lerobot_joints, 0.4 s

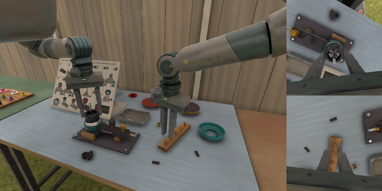R joints 55 57 -105 128 -135 70 -79, 348 -279 64, 0 0 -100, 33 94 0, 20. L joints 52 20 -100 129 48 -96 145, 307 33 110, 0 0 -100, -57 82 0, 57. Torso joints 940. Base. Camera -105 -379 431, 83 36 -42, 39 -92 -2
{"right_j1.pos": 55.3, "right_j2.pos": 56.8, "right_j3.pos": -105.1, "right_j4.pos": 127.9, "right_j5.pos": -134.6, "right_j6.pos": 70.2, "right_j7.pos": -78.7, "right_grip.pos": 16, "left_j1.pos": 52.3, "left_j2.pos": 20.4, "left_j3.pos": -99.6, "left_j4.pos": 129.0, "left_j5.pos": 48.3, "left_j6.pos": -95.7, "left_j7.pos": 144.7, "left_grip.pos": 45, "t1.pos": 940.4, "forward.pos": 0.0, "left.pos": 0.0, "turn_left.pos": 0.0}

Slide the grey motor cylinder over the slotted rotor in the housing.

{"right_j1.pos": 55.3, "right_j2.pos": 56.8, "right_j3.pos": -105.1, "right_j4.pos": 127.9, "right_j5.pos": -134.6, "right_j6.pos": 70.1, "right_j7.pos": -78.7, "right_grip.pos": 16, "left_j1.pos": 51.8, "left_j2.pos": 20.6, "left_j3.pos": -99.9, "left_j4.pos": 128.3, "left_j5.pos": 47.6, "left_j6.pos": -95.1, "left_j7.pos": 144.2, "left_grip.pos": 40, "t1.pos": 940.5, "forward.pos": 0.0, "left.pos": 0.0, "turn_left.pos": 0.0}
